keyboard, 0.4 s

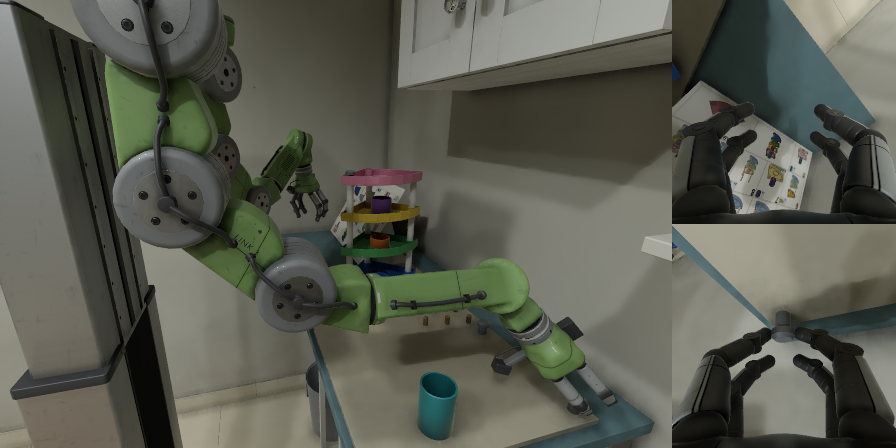R 409 425 439, 67 74 -6, 9 0 100, 24, tips 18 -20 147, 18 19 147, -18 18 147, -18 -19 146. L -91 310 1129, 11 98 17, -84 0 55, 66, tips 18 41 147, 18 -41 147, -18 -41 147, -18 41 147. Base. Camera 478, 0 29 96, 100 0 0

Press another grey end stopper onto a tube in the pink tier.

R> r5 w1 x13 thumb 0 8 -3 index 0 -10 -3 middle 0 -8 -3 ring 0 9 -3
